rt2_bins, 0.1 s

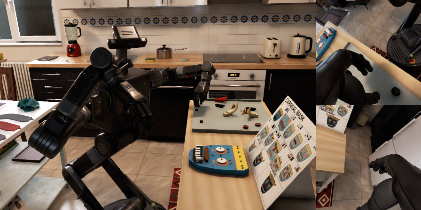R 380 -349 291, 0 0 -100, 100 0 0, 96, tips 15 -12 123, 21 106 124, 4 106 125, -13 107 122, -28 104 102. L 198 467 68, 1 0 -100, -7 100 -1, 44, tips 15 -17 125, 24 -76 125, 7 -76 125, -10 -40 66, -21 -39 59. Base. Camera 915 -985 651, -54 77 -34, 82 57 -3

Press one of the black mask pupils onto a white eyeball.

0 128 128 128 128 128 128 0 128 128 128 128 128 128 128 128 128 128 128 128 128 128 128 125 132 126 128 128 125 139 128 128 128 128 128 128 128 128 128 128 128 128 128 128 128 128 128 128
